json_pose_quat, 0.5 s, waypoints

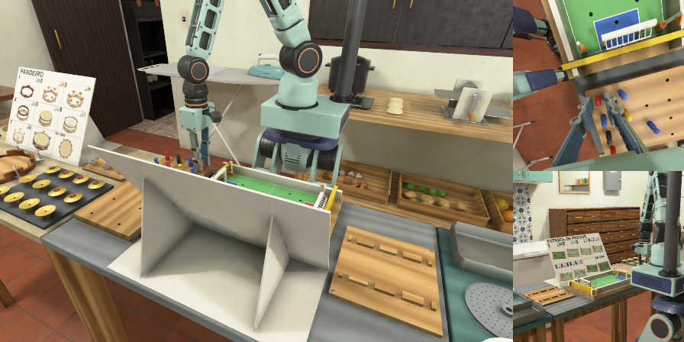R 315 -209 869, 1 0 -100, 100 -1 1, 26. Base. Camera 960 274 1296, -79 -36 -50, -42 91 1
{"arm": {"position": [0.315, -0.209, 0.869], "rotation": [0.001, 0.710, 0.704, 0.003], "gripper": 0.026}, "base": [0.000, 0.000, 0.000]}

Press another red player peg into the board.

{"arm": {"position": [0.314, -0.207, 0.866], "rotation": [-0.001, 0.711, 0.703, 0.003], "gripper": 0.021}}
